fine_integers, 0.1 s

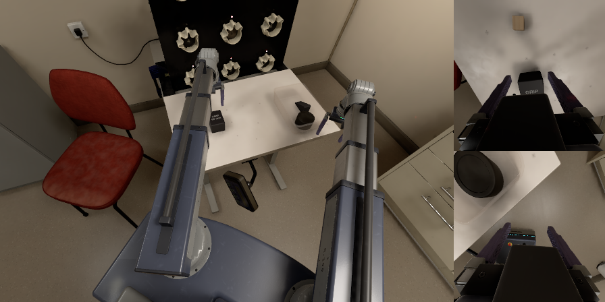R 685 -125 803, 0 0 -100, 0 -100 0, 80. L 631 403 803, 0 0 -100, 63 -77 0, 80. Camera 24 31 1490, 49 24 -84, 44 -90 0
68522,-12521,80309,31409,1,-14,8000,63115,40273,80299,29578,10559,-31,8000

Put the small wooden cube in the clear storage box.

68524,-12519,80268,31411,0,-9,8000,67770,45006,80271,29882,9659,-44,8000
